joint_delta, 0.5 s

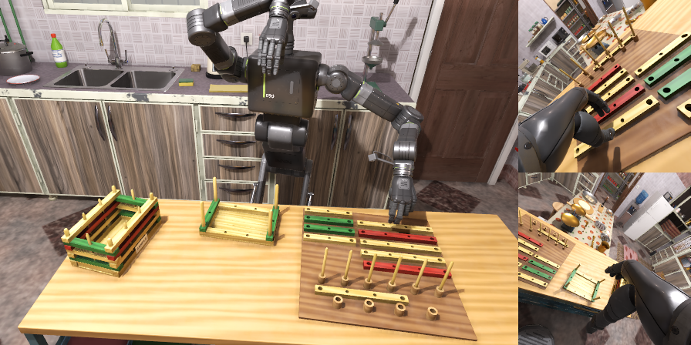R joints 129 8 -71 88 -90 109 -100, 367 49 503, 0 0 -100, 100 0 0, 96, tips 15 -12 123, 21 106 124, 4 106 125, -13 107 122, -28 104 102. L joints 0 66 0 101 54 -53 18, 455 483 63, 9 0 -100, -99 -8 -9, 30, tips 15 -24 125, 23 -69 125, 6 -70 125, -10 -40 66, -21 -39 59. Torso joints 351. Base. Camera 1446 273 806, -82 -21 -54, -26 97 2

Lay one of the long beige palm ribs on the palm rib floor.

Rt500500500 L501491500489475498522499t500500500i500500500m500500500l500500500 B500500500
